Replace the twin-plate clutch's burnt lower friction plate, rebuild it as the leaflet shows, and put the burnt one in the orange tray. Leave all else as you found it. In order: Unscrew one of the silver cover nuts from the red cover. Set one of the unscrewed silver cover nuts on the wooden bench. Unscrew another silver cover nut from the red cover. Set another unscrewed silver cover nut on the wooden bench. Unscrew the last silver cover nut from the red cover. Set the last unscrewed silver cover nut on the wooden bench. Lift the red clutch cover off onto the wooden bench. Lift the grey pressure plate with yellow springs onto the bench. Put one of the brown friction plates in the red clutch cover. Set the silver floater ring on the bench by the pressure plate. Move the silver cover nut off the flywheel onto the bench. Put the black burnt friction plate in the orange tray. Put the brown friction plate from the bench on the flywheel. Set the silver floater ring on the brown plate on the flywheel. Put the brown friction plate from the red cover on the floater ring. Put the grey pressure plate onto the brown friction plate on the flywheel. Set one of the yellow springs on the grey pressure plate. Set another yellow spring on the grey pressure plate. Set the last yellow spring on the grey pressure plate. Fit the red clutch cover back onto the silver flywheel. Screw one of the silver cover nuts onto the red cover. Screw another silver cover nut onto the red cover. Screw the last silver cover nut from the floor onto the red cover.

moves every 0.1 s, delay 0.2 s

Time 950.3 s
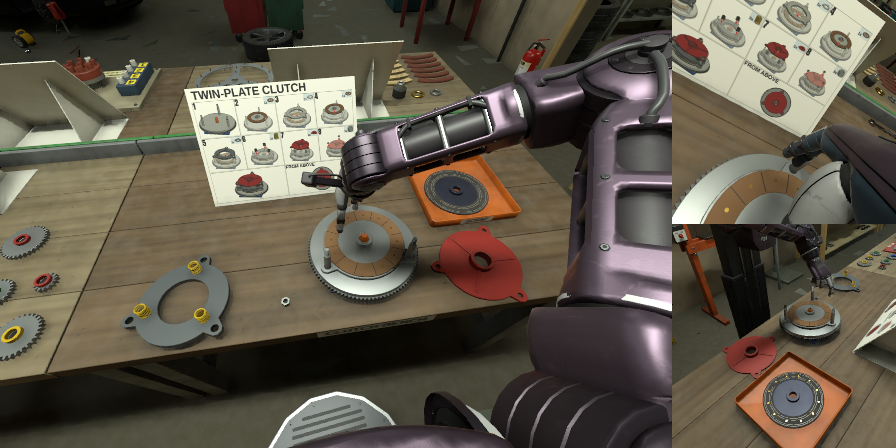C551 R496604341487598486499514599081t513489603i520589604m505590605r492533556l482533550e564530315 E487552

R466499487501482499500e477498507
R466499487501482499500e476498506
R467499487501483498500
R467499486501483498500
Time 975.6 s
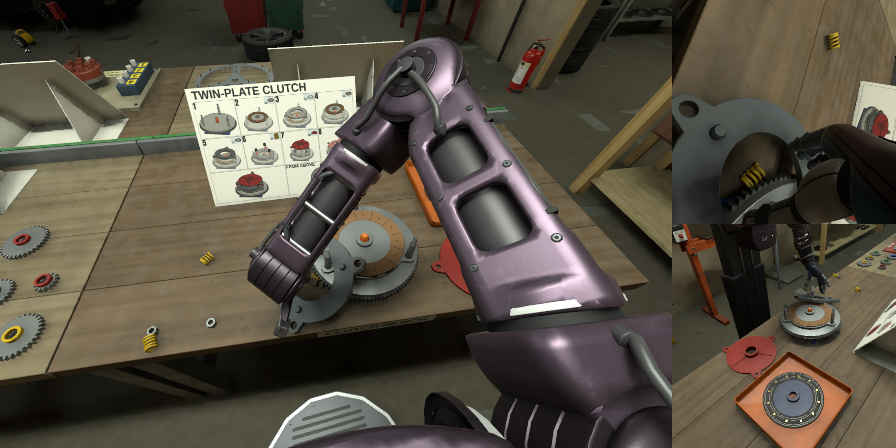C551 R485622315558578524425539554071t523516606i518597601m503600604r489595600l468604571e520534321 E487552

Rt499502499
Rt500506499
R500502500t500508499
R500505501501501500500t501508498
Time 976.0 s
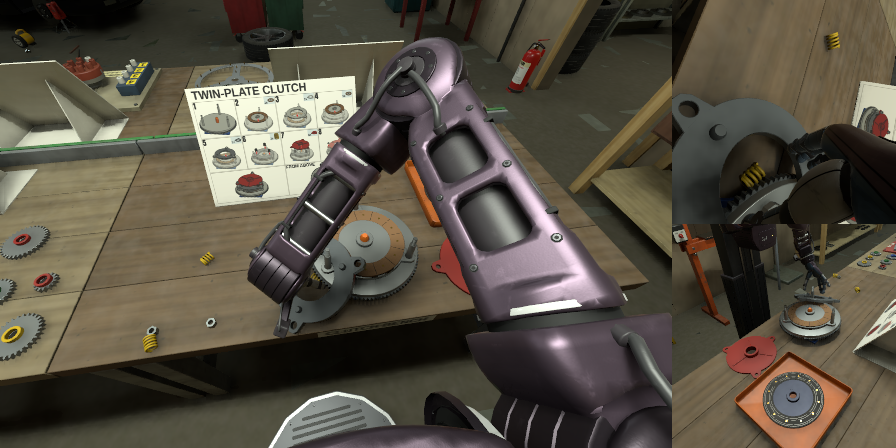C551 R485622315558578524425539554069t522515606i518596601m503597604r489595600l468604571e520534321 E487552

R501507502502501500500
R501508502
R502509501
R502508501
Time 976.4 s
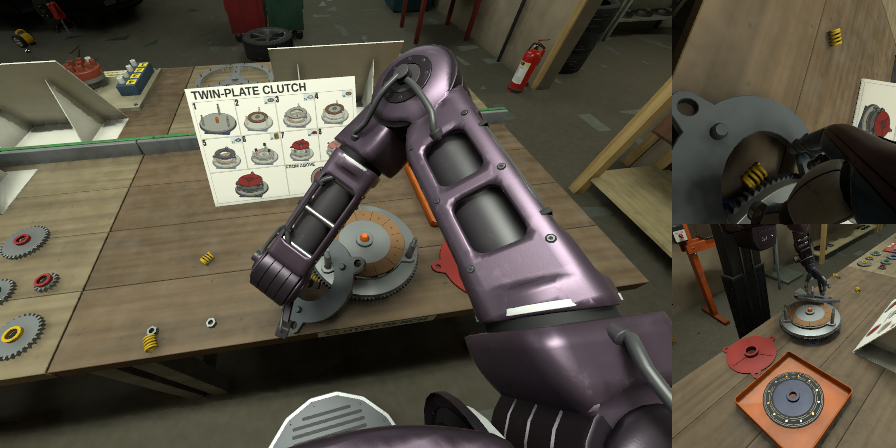C551 R485624315558578524426538555061t523523605i518596601m503597604r489595600l468604571e520536321 E487552

R503507501
R502505501
R501504500
hold
